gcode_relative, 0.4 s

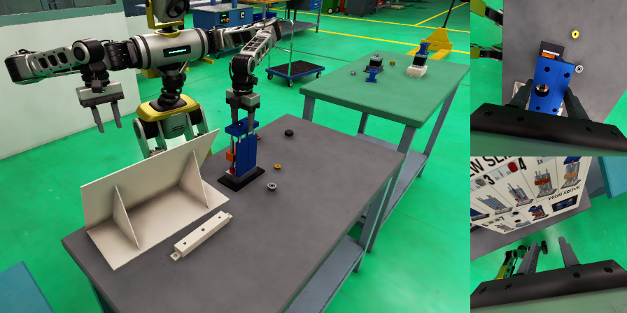R 377 -366 293, 14 0 -99, 0 -100 0, 40. L 493 35 222, 0 1 -100, 98 20 0, 59. Base. Camera 1233 -534 703, -68 49 -55, 59 81 0

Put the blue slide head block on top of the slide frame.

T2 G91 G1 X-0.6 Y-0.2 Z-14.2 A0.0 B0.0 C0.0 S48.3
